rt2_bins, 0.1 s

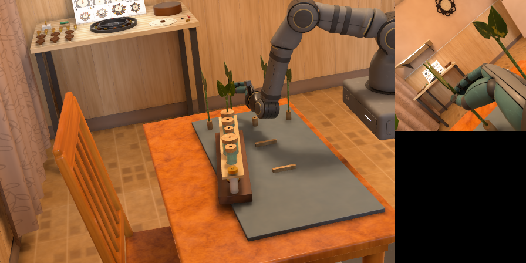R 501 -295 136, 79 -61 -3, -61 -79 1, 1, tips 13 33 104, 17 46 105, 4 47 105. Base. Camera 752 1483 845, -6 -90 -43, -99 12 -11

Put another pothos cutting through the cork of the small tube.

0 128 128 128 128 128 128 246 128 126 128 128 128 128 128 128 128 128 128 128
